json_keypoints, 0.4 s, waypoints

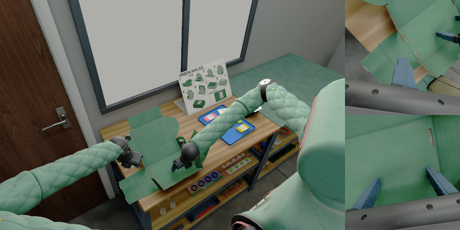R 619 -44 17, 35 -1 -94, -2 -100 0, 90. L 670 183 142, 8 -34 -94, -78 -61 16, 0. Base. Camera 50 389 1022, 62 -41 -66, -56 -83 0
{"right": {"points": [577.1, -43.0, 130.0, 620.2, 11.1, 17.5, 617.5, -99.0, 17.4]}, "left": {"points": [660.7, 224.5, 253.9, 662.0, 177.1, 143.2, 677.6, 189.3, 139.9]}, "base": [0.0, 0.0, 0.000]}

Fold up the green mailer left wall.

{"right": {"points": [577.0, -43.4, 126.1, 619.7, 11.1, 13.7, 616.7, -99.0, 13.2]}, "left": {"points": [656.7, 261.7, 225.1, 653.7, 226.3, 110.0, 661.5, 244.3, 106.0]}, "base": [-0.1, 0.0, 0.000]}
